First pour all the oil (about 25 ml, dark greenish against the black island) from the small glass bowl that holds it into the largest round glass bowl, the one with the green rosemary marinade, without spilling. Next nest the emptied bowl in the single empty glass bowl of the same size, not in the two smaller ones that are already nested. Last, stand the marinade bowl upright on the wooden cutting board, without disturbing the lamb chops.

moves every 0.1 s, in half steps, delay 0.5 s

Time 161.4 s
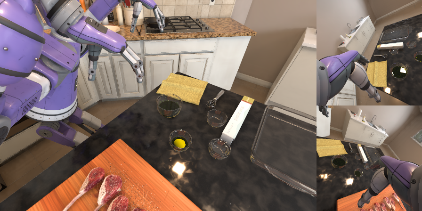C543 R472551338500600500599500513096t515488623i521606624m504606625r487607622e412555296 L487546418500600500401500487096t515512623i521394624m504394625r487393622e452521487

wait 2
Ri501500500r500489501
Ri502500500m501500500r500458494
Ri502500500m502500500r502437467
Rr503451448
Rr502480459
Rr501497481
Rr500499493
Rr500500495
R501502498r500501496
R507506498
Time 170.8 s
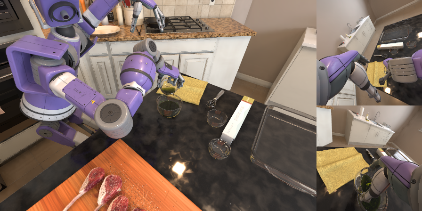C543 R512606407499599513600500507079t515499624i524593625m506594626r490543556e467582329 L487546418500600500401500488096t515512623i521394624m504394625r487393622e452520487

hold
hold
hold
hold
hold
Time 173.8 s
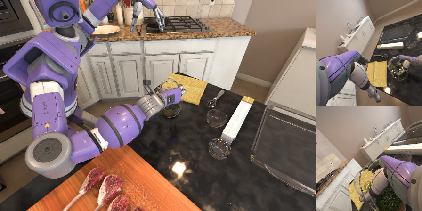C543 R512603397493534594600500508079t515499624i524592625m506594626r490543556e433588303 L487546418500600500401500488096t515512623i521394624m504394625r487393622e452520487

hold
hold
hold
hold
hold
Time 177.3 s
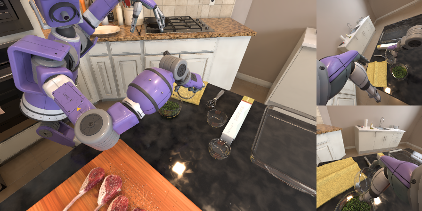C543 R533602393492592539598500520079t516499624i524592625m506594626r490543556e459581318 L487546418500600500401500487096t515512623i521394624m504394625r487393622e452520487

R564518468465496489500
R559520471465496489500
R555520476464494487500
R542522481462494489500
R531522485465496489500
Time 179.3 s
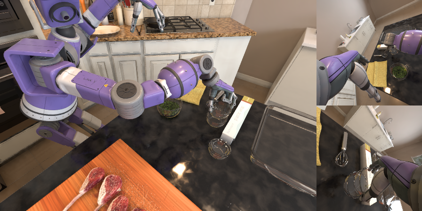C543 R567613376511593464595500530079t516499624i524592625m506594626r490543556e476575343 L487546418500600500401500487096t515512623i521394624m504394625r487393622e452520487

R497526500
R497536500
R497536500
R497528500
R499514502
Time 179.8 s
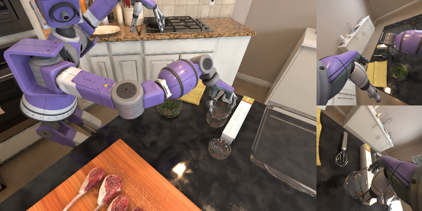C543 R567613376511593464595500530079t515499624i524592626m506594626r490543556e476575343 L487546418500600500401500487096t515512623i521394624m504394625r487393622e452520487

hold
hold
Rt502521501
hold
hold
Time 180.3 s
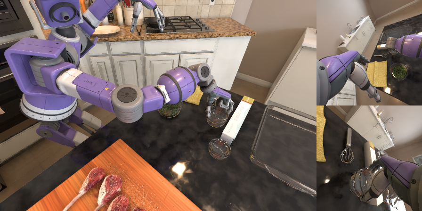C543 R566621375511593464596500530079t515499624i524592626m506594626r490543556e476579342 L487546418500600500401500487096t515512623i521394624m504394625r487393622e452520487

hold
hold
hold
hold
hold
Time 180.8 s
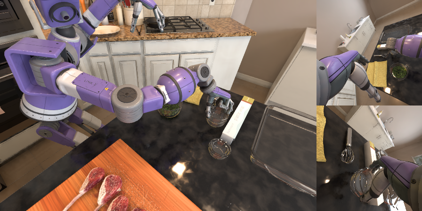C543 R566621376511593464595500530079t514499624i524592626m506594626r490543556e476579342 L487546418500600500401500487096t515512623i521394624m504394625r487393622e452520487

Rt503521501i499488500
hold
hold
hold
hold
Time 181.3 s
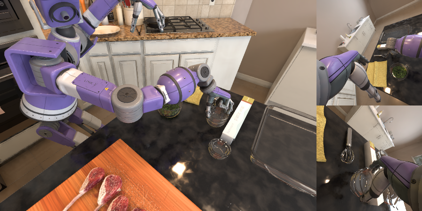C543 R566621376511593464595500530079t514499624i524592626m506594626r490543556e476579342 L487546418500600500401500487096t515512623i521394624m504394625r487393622e452520487

hold
hold
R500502500t502516502i499491501m500492500
Rt501505501i500497500m500497500
Rt500499500i500501500m500501500
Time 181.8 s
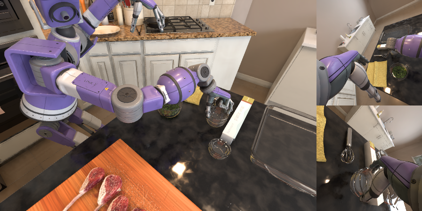C543 R566621376511593464595500530079t515499624i524592625m506594626r490543556e476579342 L487546418500600500401500487096t515512623i521394624m504394625r487393622e452520487

Rt500499500i500501500m500501500
Rt500499500i500502500m500502500
Rt500498500i500502500m500502500
Rt500495500i500506500m500505500r500499502
Rt500491499i500507500m500510500r500499505
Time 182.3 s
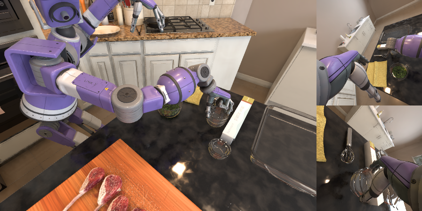C543 R566621376511593464595500530081t515497624i524593625m506594626r490543556e476579342 L487546418500600500401500487096t515512623i521394624m504394625r487393622e452520487

Rt500494499i500505500r500497506
Ri500505499r500498506
Rr500499505
hold
Rr500500502
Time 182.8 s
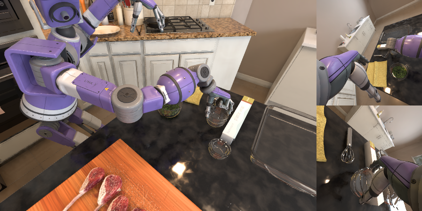C543 R566622376511593464595500530092t515492624i524599625m506599626r490543557e476579342 L487546418500600500401500487096t515512623i521394624m504394625r487393622e452520487

hold
hold
R500490500
R496476502
R486452507
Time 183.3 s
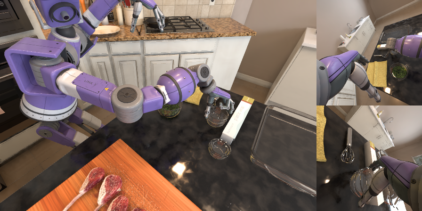C543 R566622376511593464595500530096t515488623i524605624m506606626r490540565e476579342 L487546418500600500401500487096t515512623i521394624m504394625r487393622e452520487

R471436512502500501500
R446436520507500504500
R423448529513500506500
R408466532518500507500
R401480534520500507500
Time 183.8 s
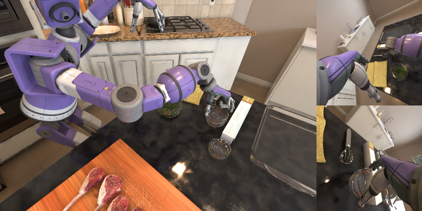C543 R566619376511593464595500530096t515488623i524605624m506606626r490540566e476578342 L487546418500600500401500487096t515512623i521394624m504394625r487393622e452520487

R401494534520500507500
R402504535519500508500
R403512533521500510500
R403518531521500510500
R409524530519500508500
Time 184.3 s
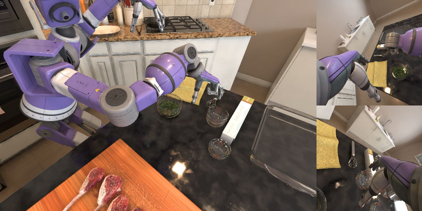C543 R548605383509596473595499530096t515488623i524605624m506606626r490540566e472573334 L487546418500600500401500488096t515512623i521394624m504394625r487393622e452520487

R421530528518500507500
R445534521513500506500
R471532509509500505500
R489520504
R496508502503500503500
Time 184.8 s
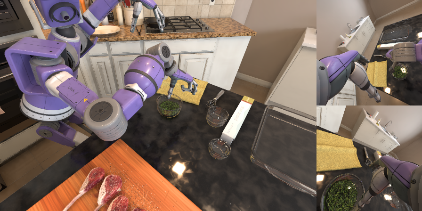C543 R522607392504599491595499530096t515488623i524605624m506606626r490540566e464576323 L487546418500600500401500488096t515512623i521394624m504394625r487393622e452520487

hold
hold
Ri500501500
Rt500497499i500505498m500502499r500500501
Rt499489495i499512493m500509495r499502515
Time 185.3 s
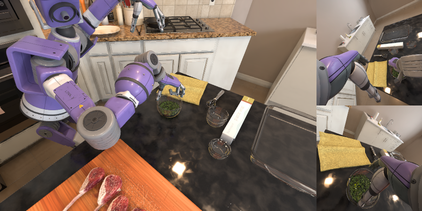C543 R512614396500600499595500530096t515488623i524605624m506606626r490540566e460580319 L487546418500600500401500487096t515512623i521394624m504394625r487393622e452520487

Rt499482490i498517490m499516490r497525542
Rt503481486i498520485m498516488r497561546
Rt503486488i499515487m498515488r498586519
Rt501493493
Rt497498497
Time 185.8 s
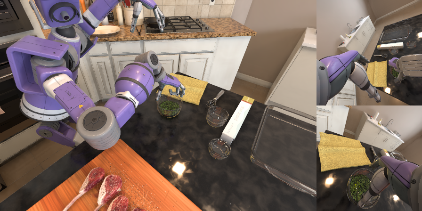C543 R512614396500600500595500530096t515486622i524608623m506607625r490540567e460580319 L487546418500600500401500487096t515512623i521394624m504394625r487393622e452520487

Rt498500499r501509494
R500502500
R501512498
R500524497
R497536497
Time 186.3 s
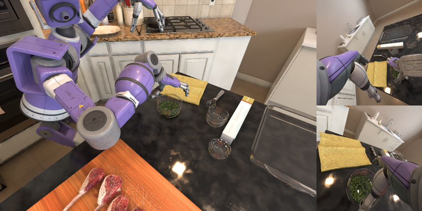C543 R512614396500600500595500530096t516464607i522629608m504629609r487626608e460580319 L487546418500600500401500487096t515512623i521394624m504394625r487393622e452520487

R497542500
R499536502
R502522501
hold
hold
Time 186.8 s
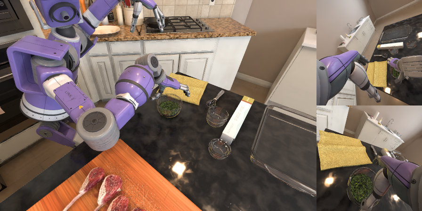C543 R512616395500600500595500530096t515464606i522630607m504630609r488631604e459581319 L487546418500600500401500487096t515512623i521394624m504394625r487393622e452520487

R500500500
hold
Rt500502503i499496503m500497503r500497503
Rt500504505i499494505m500495505r500495505
Rm500495504r500495505
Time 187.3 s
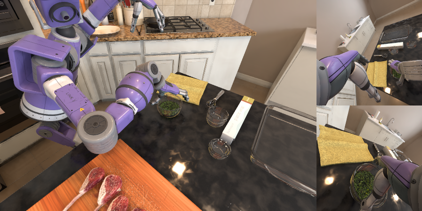C543 R512623395500600500595500530096t515464606i522630607m504630609r488631604e458584318 L487546418500600500401500487096t515512623i521394624m504394625r487393622e452520487

Rt500504503i500495504m500494504r500494505
Rt500503502i500495504m500494504r500494505
Rt500503502i500495504m500495504r500494504
Rt500503502i500495504m500495504r500494504
Rt500503502i500494504m500495504r500494504
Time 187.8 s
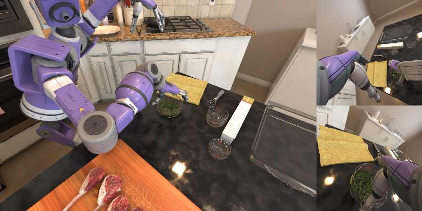C543 R512623395500600500595500530096t515467610i521625611m504626612r488628608e458584318 L487546418500600500401500487096t515512623i521394624m504394625r487393622e452520487

Rt500503502i500494504m500495504r500495503
Rt500504502i500498500m500494503r500495503
Rt500504503i500499500m500494503r500495503
Rt500505503m500494503r499495503
Rt500506502i500496501m500498500
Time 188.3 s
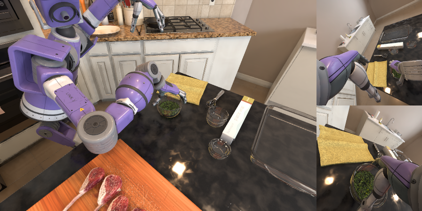C543 R512623395500600500595500530096t515472614i521618617m504618618r488618615e458584318 L487546418500600500401500487096t515512623i521394624m504394625r487393622e452520487

Rt501521506i500487504m500493500r500496501
Rt502537507i499478506m500487501r501493502
Rt502542507i499476507m500485502r501492502
Ri499475506m500483502
R500500500t500541506
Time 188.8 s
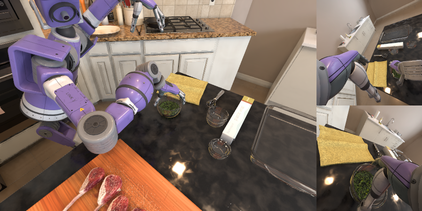C543 R512623395500600500595500530096t514477617i521616618m504612623r487611619e458584318 L487546418500600500401500487096t515512623i521394624m504394625r487393622e452520487

R500496500r502494502
R500490500i498476506m501484502
R502472501
R502456501t497541505r502493502
R499444502
